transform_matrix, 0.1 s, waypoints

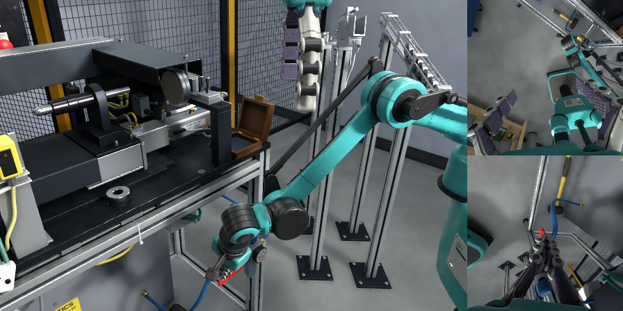R 700 -56 634, 16 -37 -92, 70 -62 37, 0. L 590 181 1195, 0 0 -100, 0 -100 0, 116. Camera 674 649 1349, 0 -89 -47, -100 1 0
right matrix: 0.700 0.696 0.162 0.700 0.697 -0.615 -0.368 -0.056 -0.156 0.370 -0.916 0.634; gripper: 0.000
left matrix: 1.000 0.000 -0.002 0.590 0.000 -1.000 0.000 0.181 -0.002 0.000 -1.000 1.195; gripper: 0.116

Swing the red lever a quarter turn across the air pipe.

right matrix: 0.700 0.694 0.166 0.700 0.697 -0.615 -0.367 -0.056 -0.153 0.373 -0.915 0.610
left matrix: 1.000 0.000 -0.001 0.591 0.000 -1.000 0.000 0.181 -0.001 0.000 -1.000 1.195
